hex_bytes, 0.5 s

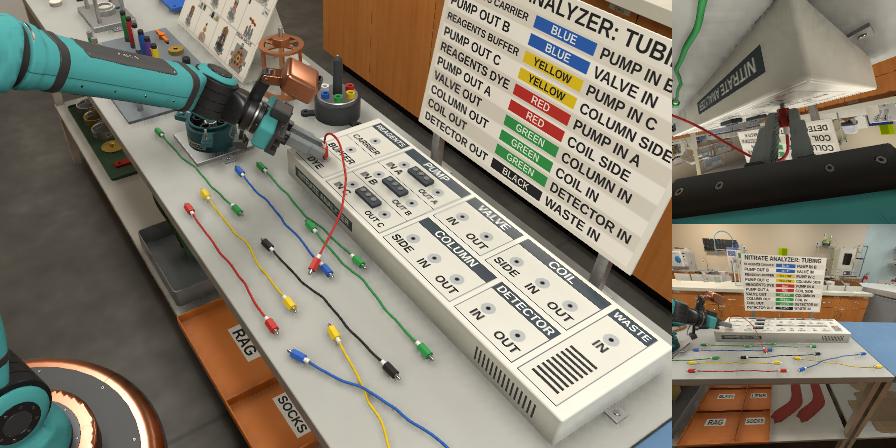R -31 686 1019, 87 48 -9, 10 0 99, 14. Camera 769, 0 65 76, 100 0 0

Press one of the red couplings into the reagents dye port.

866804840801800800FFF
